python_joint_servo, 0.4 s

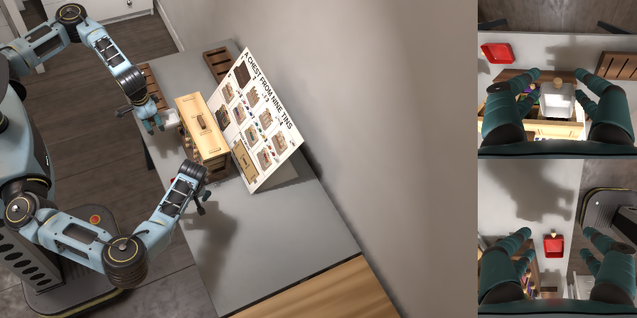R joints 109 55 -119 104 104 -70 -139, 473 -229 111, -1 14 -99, -100 -3 0, 71, tips 19 -44 131, 19 43 131, -19 43 131, -19 -43 131. L joints 93 30 -89 109 83 -87 -10, 455 49 168, 19 -4 -98, -1 100 -5, 45, tips 19 31 131, 19 -31 131, -19 -34 131, -19 34 131. Torso joints 652. Base. Camera 282 -779 1352, 27 43 -86, 91 -41 8
right.servo_j([1.904, 0.964, -2.073, 1.809, 1.815, -1.214, -2.426])
right.gripper.move(0.071)
right.move_thumb(0.019, -0.044, 0.131)
right.move_index(0.019, 0.043, 0.131)
right.move_middle(-0.019, 0.043, 0.131)
right.move_ring(-0.019, -0.043, 0.131)
left.servo_j([1.630, 0.532, -1.556, 1.899, 1.448, -1.515, -0.182])
left.gripper.move(0.045)
left.move_thumb(0.019, 0.031, 0.131)
left.move_index(0.019, -0.031, 0.131)
left.move_middle(-0.019, -0.034, 0.131)
left.move_ring(-0.019, 0.034, 0.131)
torso.move(0.652)
base.move(0.000, 0.000, 0.000)

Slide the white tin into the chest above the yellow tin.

right.move_index(0.019, 0.044, 0.131)
right.move_ring(-0.019, -0.044, 0.131)
left.servo_j([1.624, 0.523, -1.559, 1.860, 1.436, -1.503, -0.211])
left.gripper.move(0.046)
left.move_middle(-0.019, 0.001, 0.120)
left.move_ring(-0.019, -0.002, 0.120)
